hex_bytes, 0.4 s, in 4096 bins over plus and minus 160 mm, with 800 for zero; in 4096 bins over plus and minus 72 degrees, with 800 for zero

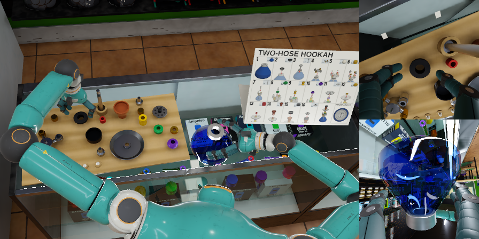R 209 1111 634, -86 43 28, -30 2 -95, 126, tips 0 -74 146, 12 73 147, -12 73 147. L -287 1132 735, 0 100 0, 97 0 -23, 68, tips 0 43 146, 12 -42 146, -12 -42 146. Base. Camera 1190, 6 84 54, 100 -7 0

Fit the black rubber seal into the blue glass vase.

80080080080080080010A80081F7F68008258008007B9804800800800800800800746800800800800800800800800800800800800
